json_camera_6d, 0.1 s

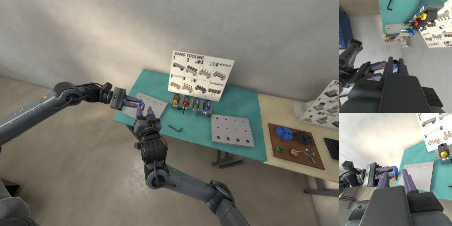R -113 -16 507, -29 -67 69, 85 15 51, 39. L -149 -45 556, 94 21 27, 14 -96 25, 16. Base. Head 15 60. Camera 1591, 0 -51 -86
{"right": {"position": [-0.113, -0.016, 0.507], "rotation": [0.446, -0.730, -0.519, 0.846, 0.154, 0.510], "gripper": 0.039}, "left": {"position": [-0.149, -0.045, 0.556], "rotation": [-0.309, 0.197, 0.930, 0.139, -0.959, 0.249], "gripper": 0.016}, "base": [0.000, 0.000, 0.000], "head": [0.260, 1.039]}

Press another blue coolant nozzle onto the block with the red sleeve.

{"right": {"position": [-0.113, -0.016, 0.507], "rotation": [0.445, -0.730, -0.518, 0.846, 0.154, 0.510], "gripper": 0.039}, "left": {"position": [-0.148, -0.045, 0.556], "rotation": [-0.308, 0.197, 0.931, 0.140, -0.958, 0.249], "gripper": 0.000}, "base": [0.000, 0.000, 0.078], "head": [0.259, 1.039]}
